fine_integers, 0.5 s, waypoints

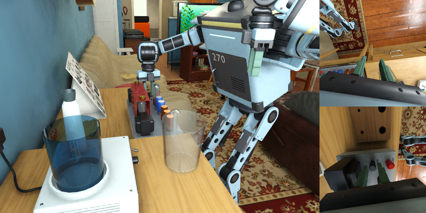R 443 -177 97, 0 0 -100, -100 10 0, 27. L 331 361 333, 0 0 -100, 57 82 0, 38. Base. Camera 869 819 496, -41 -82 -40, -90 44 1
44336,-17659,9680,-21080,23276,47,2703,33067,36146,33264,-9424,-29950,-50,3801,0,0,0

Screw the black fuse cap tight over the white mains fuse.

44051,-18444,12951,-21082,23271,45,2703,33064,36148,33284,-9425,-29954,-51,3801,8,-2,0
